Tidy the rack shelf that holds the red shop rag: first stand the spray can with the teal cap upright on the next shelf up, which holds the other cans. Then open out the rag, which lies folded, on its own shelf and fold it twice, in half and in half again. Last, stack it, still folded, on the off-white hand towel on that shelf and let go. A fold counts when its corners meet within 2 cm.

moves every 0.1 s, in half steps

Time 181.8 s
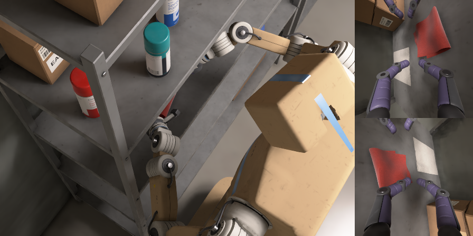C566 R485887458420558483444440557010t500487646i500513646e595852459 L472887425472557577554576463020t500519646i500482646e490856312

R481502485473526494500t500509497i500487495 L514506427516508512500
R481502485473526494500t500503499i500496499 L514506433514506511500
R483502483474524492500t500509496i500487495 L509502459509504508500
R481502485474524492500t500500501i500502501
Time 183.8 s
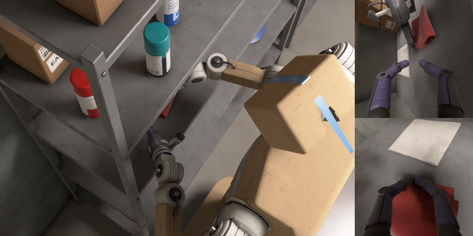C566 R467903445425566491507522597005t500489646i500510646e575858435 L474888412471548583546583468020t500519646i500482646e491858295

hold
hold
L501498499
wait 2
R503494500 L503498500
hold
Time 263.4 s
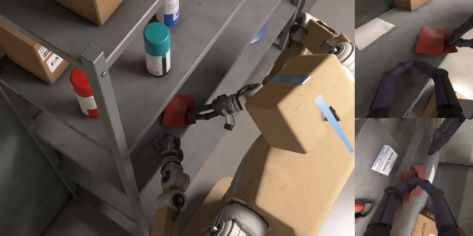C566 R510901426414550491451413495000t500497647i500508649e599840472 L486899408483554583599509514000t500507645i500493645e484853294

Rt500514493i500476488 L467494526475502512500
L471496536475500512500
L480500539480500509500
L488504541487500505500
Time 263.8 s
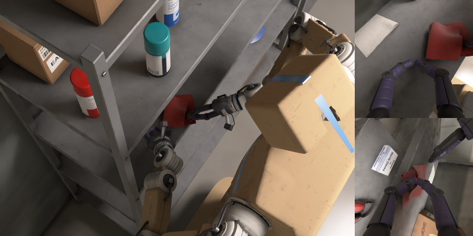C566 R510901426414550491451413495000t500497647i500508649e599839472 L478899415479566572597520510003t500510646i500491647e480850307

L498508537
L502506521
hold
hold
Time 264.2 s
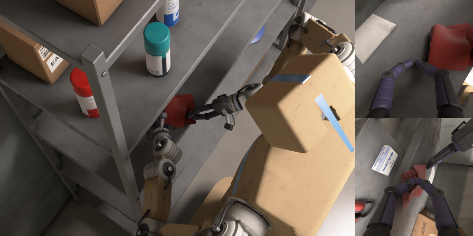C566 R510901426414550491451413495000t500497647i500508649e599840472 L477901421479568570597521510003t500510646i500491647e482849313

L500496497
R500498497
R500502497
R501504496 L501498499
R503504497
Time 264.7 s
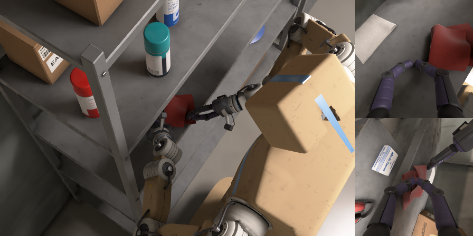C566 R510902426414550491451413495000t500497647i500508649e599840472 L477901421479568570597521510003t500510646i500491647e482849313

R501504499499502499500
R500504497
R500502497
R500500497
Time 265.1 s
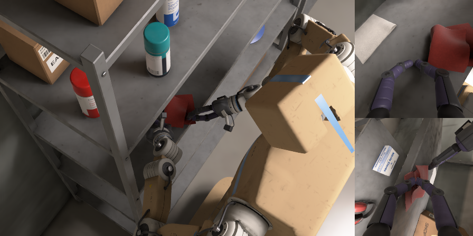C566 R510903426414550492450413496000t500497647i500508649e599841471 L477901421479568570597521510003t500510646i500491647e482849313

hold
hold
L506502500
L510504501499500501500e499496510
L513502501
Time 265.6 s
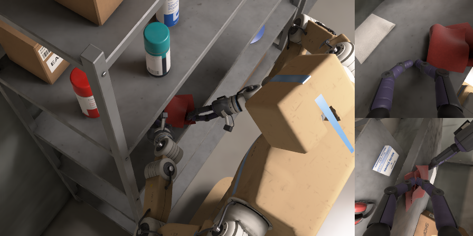C566 R510903426414550492450413496000t500497647i500508649e599841471 L478902421478568570597521510003t500510646i500491647e482849314

L514498500
L517496500
L516494501
L516494501
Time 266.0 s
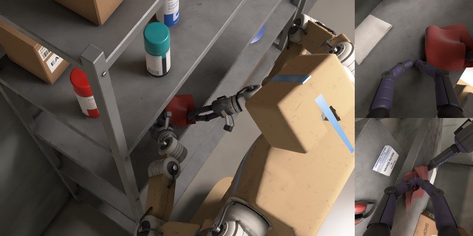C566 R510903426414550492450413496000t500497647i500508649e599841471 L481902422478568570597521509003t500510646i500491647e483850315

L517496500
L517496500
L514494500
L508494500
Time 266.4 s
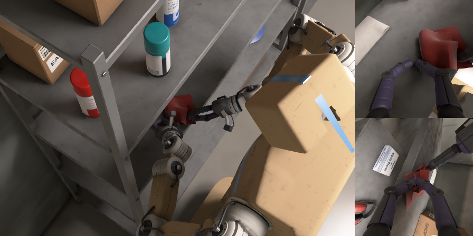C566 R510903426414550492450413496000t500497647i500508649e599841471 L484901422478568570597521509003t500510646i500491647e484850316

hold
hold
hold
R501494496t500512494i500478489
R501488496t500502497i500489494
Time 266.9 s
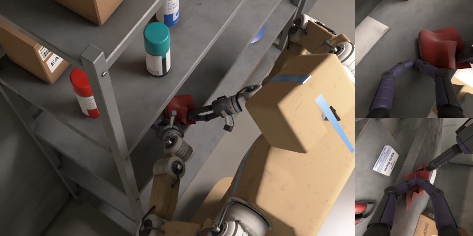C566 R510903426414550492450413496000t500497647i500508649e599841471 L485901423478568570597521509003t500510646i500491647e484850316

R500486497t500492499i500502497
R500488497t500488499i500506498
R501490499t500488500i500508499
R501492499t500493500
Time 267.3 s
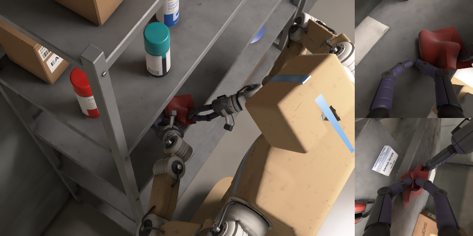C566 R510901426414550492450413496009t500486646i500512646e599840472 L485901423478568570597521510003t500510646i500491647e484850316

Rt500498500i500503500
hold
Rt500501500i500496499
Rt500505499i500491497
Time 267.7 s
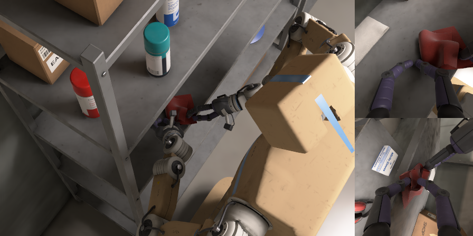C566 R510901426414550492450413496013t500485645i500515646e599840472 L485901423478568570597521510003t500510646i500491647e484850316

Rt500508497i500487495
R507496498500500503500
R517496500500498506500t500503499i500496499
R524498501502498507500t500500501i500500501
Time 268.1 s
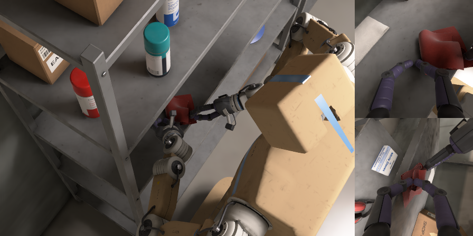C566 R511900426413548491452413496000t500490644i500506643e601840472 L485901423478568570597521509003t500510646i500491647e484850316

R524498501500500508500t500499501i500502502
R526498502499500510500
R524498501500500511500
R525498499500500514500t500496501i500507501
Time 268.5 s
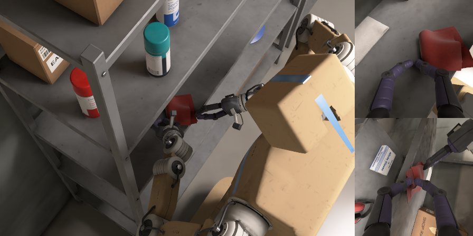C566 R516900427410542491458409495002t500489645i500508645e606841471 L485901423478568570597521509003t500510646i500491647e484850316

R525500499499500513500i500507501
R520500499499500510500
R508498500
R503498497500500503500
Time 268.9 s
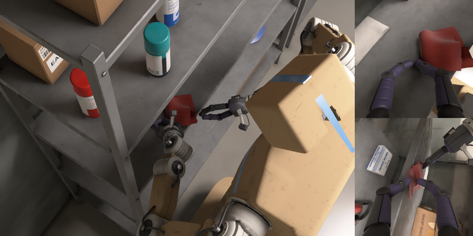C566 R520901427407536490464407496012t500485646i500514646e609843470 L485901423478568570597521509003t500510646i500491647e484850316

R500496497
hold
hold
L504494498
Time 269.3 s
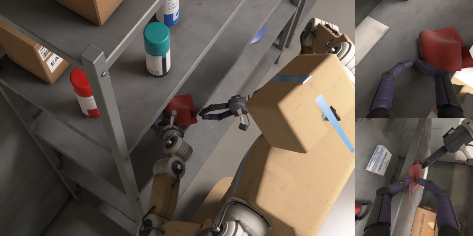C566 R520900427407535490465406496013t500485646i500515646e609843470 L485901423478568570597521510003t500510646i500491647e484850316

L510492498
L513492498501500499500
L513496498
L511500500
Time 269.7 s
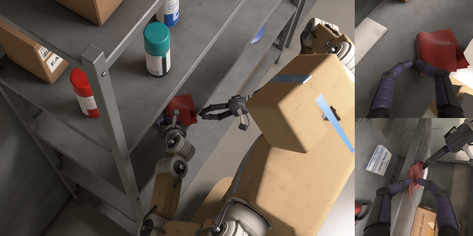C566 R520900427407535490465406496013t500485646i500515646e609843470 L487900423479568570597521510003t500510646i500491647e484851316

L511506500
L510508498
L507508498
L506506497
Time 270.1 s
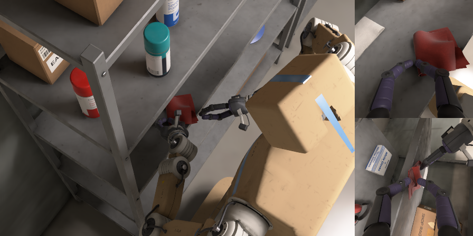C566 R520900427407535490465406496013t500485646i500515646e609843470 L489902423479568570597521510003t500510645i500491647e486852317

hold
hold
Lt500502501
hold
Lt500503502
hold
hold
L500502497t500504501
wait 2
Lt500504502
Rt500499500
R494494494500500506500 Lt500505502
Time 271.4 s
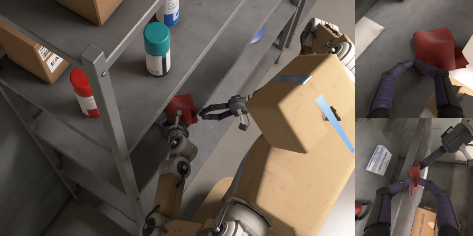C566 R520900427407535490465406496013t500485646i500515646e609843470 L489902423479568570597520510003t500509646i500491647e486852317

R488488492499500513500
R486486489498500517500
R486488489498502517500
R486496492499502513500 Lt500505502
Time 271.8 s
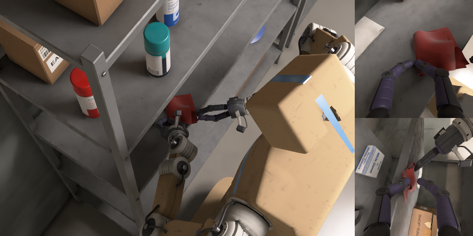C566 R517898426404525490475403498014t500484646i500515646e608846466 L489902423479568570597520510003t500510646i500491647e486852317

R486504492500500508500
R491508495500500506500
R497512497
R500514497500500503500
